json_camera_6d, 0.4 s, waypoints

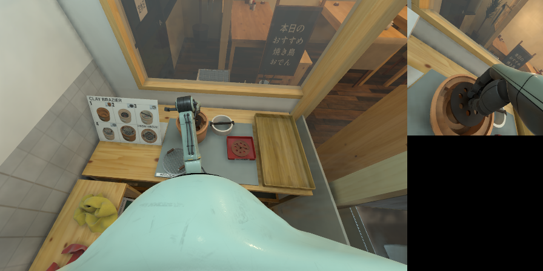R -72 -106 899, 0 55 83, 18 -82 54, 1, tips 19 43 148, 31 63 150, 8 64 149, -13 52 68. Camera 876, 0 -55 -84
{"arm": {"position": [-0.072, -0.106, 0.899], "rotation": [-0.983, -0.153, 0.104, 0.185, -0.820, 0.542], "gripper": 0.001, "thumb": [0.019, 0.043, 0.148], "index": [0.031, 0.063, 0.150], "middle": [0.008, 0.064, 0.149], "ring": [-0.013, 0.052, 0.068]}}

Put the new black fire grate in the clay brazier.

{"arm": {"position": [-0.070, -0.103, 0.901], "rotation": [-0.983, -0.152, 0.100, 0.182, -0.825, 0.535], "gripper": 0.000, "thumb": [0.021, 0.055, 0.145], "index": [0.029, 0.055, 0.147], "middle": [0.007, 0.059, 0.146], "ring": [-0.013, 0.051, 0.068]}}
